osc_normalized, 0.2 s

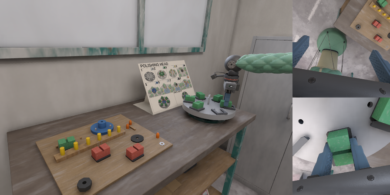R 260 -873 91, 0 0 -100, 11 -99 0, 32. L 637 -24 532, 0 0 -100, 0 -100 0, 110. Camera 272 71 401, 42 -84 -33, -89 -45 4

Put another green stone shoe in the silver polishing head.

[-0.066, -0.008, 0.002, 0.000, 0.000, 0.000, 0.64, 0.000, -0.001, 0.000, 0.000, 0.000, 0.000, -1.00]
